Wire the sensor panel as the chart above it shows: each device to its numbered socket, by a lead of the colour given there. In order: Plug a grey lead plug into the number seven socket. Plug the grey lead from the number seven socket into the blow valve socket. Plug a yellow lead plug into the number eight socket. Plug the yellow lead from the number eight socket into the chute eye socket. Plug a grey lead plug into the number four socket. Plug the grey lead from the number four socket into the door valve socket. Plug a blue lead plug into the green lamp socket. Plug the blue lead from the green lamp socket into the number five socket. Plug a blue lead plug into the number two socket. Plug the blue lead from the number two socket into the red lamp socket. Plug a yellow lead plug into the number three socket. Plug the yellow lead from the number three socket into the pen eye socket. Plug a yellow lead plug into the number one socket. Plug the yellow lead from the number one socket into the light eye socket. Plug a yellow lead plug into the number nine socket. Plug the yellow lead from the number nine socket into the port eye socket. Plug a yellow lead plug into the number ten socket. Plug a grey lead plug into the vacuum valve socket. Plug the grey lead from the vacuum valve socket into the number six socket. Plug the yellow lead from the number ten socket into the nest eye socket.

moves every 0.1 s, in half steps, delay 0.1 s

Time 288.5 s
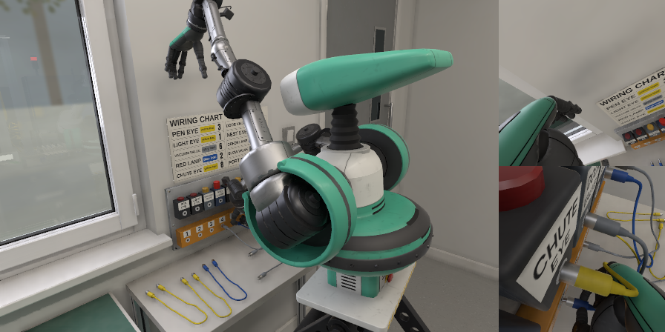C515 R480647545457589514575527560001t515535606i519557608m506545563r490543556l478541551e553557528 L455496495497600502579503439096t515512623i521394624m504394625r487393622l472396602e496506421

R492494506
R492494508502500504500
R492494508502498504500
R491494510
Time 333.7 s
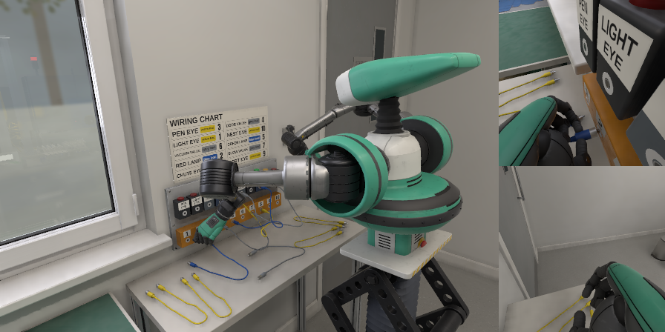C515 R558598569494584553599501510010t517529606i517565608m506543574r490540566l479539559e609526555 L449647517478587545571483568000t517462605i519440607m506455563r490457556l478458551e476562439

L491500510
L491500510
L491498512
L491498514
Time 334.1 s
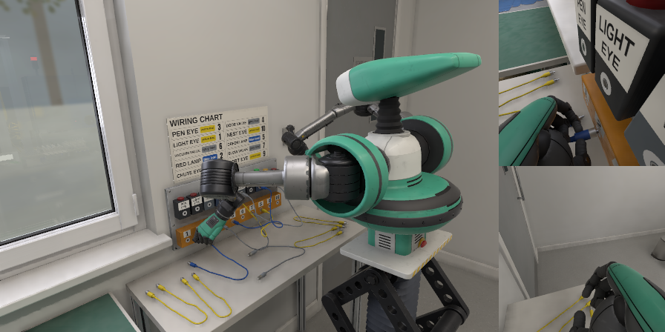C515 R559598569494584553599501510010t517529606i517565608m506543574r490540566l479539559e609526555 L449647518478587545571483568000t516462605i519440607m506455563r490457556l478458551e477563440

L491500512
L491500510
L491498510
L489498511
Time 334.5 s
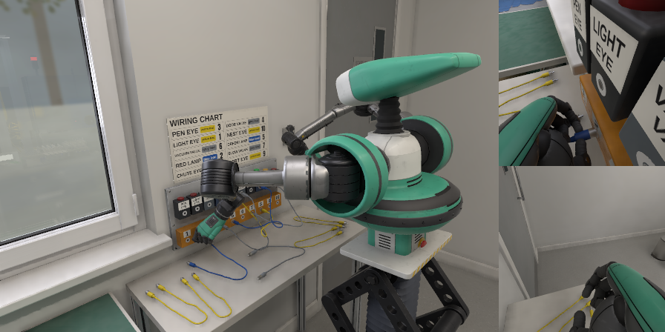C515 R559598569494584553599501510010t517529606i517565608m506543574r490540566l479539559e609526555 L448647518478587545571483568000t516462605i519440607m506455563r490457556l478458551e477563440

hold
L489500511
hold
hold
